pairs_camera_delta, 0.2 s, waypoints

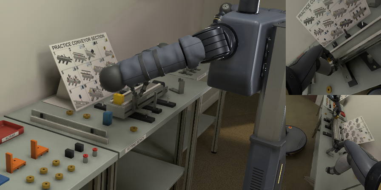R 333 -224 2083, -7 94 33, -79 15 -60, 64, tips 15 7 125, 24 86 126, 6 86 126, -10 40 66, -21 40 59. L -22 -11 1732, -8 94 35, 88 22 -41, 7, tips 15 -33 124, 15 -64 125, 6 -45 63, -10 -43 56, -22 -42 51. Base. Camera 684, 7 -94 -33

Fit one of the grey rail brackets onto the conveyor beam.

R: position x=+0 y=+0 z=+0 grip=-1 thumb thumb_x=+0 thumb_y=+0 thumb_z=+0 middle middle_x=+0 middle_y=+0 middle_z=+0 ring ring_x=+0 ring_y=+0 ring_z=+0 little little_x=+0 little_y=+0 little_z=+0 | L: position x=+0 y=+5 z=+2 rotation rx=+0.1 ry=+0.0 rz=+0.0 grip=-7 thumb thumb_x=+1 thumb_y=-13 thumb_z=-4 index index_x=+2 index_y=+13 index_z=-4 middle middle_x=+0 middle_y=+1 middle_z=+0 ring ring_x=+0 ring_y=+1 ring_z=+0 little little_x=+1 little_y=+0 little_z=+0 | base forward=+0 left=+0 turn_left=+0.0
